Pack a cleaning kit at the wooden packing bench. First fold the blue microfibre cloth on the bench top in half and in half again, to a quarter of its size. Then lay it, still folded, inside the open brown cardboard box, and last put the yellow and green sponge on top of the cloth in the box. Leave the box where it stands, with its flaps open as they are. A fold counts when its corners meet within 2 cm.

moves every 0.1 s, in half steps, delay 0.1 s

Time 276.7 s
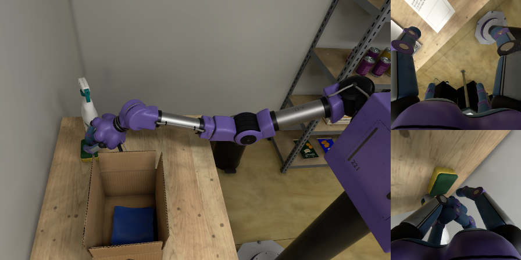C547 R424717423430571506429430506000t500523643i514500679m500476601r485500679 L587661247500600500478500598195t500610679i610500679m500390679r390500679

R490534501500504500500
R494532500t500505493
R497522500t500505494
Rt500505495
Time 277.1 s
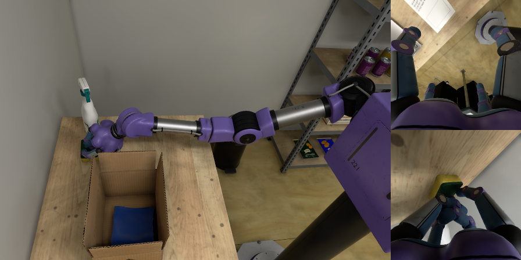C547 R422724423430571508429430508000t500523643i514500679m500475600r485500679 L587661247500600500478500598195t500610679i610500679m500390679r390500679

Rt500505495
R500502500
Rt500505491
R500502500t500505491
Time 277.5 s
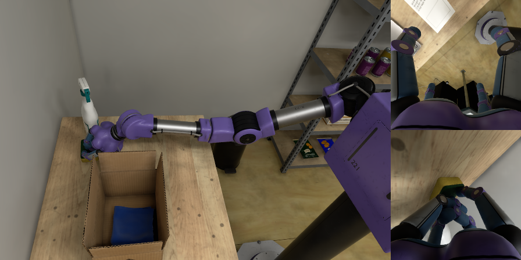C547 R422724423430571508429430508000t500523643i514500678m500476601r486501679 L588661247500600500478500598195t500610679i610500679m500390679r390500679

R500506500
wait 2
Rt500505494
hold
Rt500505495
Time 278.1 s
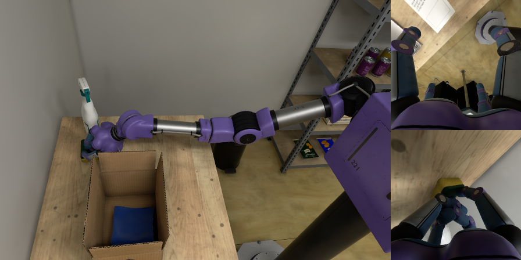C547 R422725423430571508429430508000t500523643i514501678m500475600r486501679 L588661247500600500478500598195t500610679i610500679m500390679r390500679

R499504501
R499506501t500505491
R500506500t500505491
R500506500
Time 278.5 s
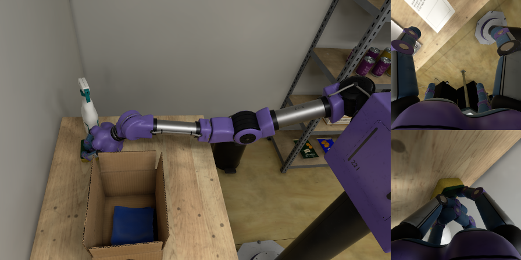C547 R422725423430571508429430508000t500523642i514501678m500476601r486501679 L588661247500600500478500598195t500610679i610500679m500390679r390500679

Rt500505493
hold
Rt500505494
R510502502499500496500t500505494
R527502502499496490500t500505495
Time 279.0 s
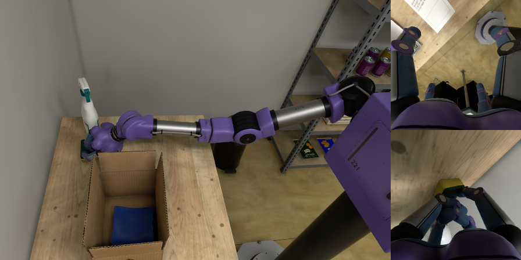C547 R422726423430571508429430508000t500523643i514501678m500475600r486502679 L588661247500600500478500598195t500610679i610500679m500390679r390500679

R541502503499492487500
R548502502499490484500t500505491
R548502502499492484500t500505491
R547502503499494484500
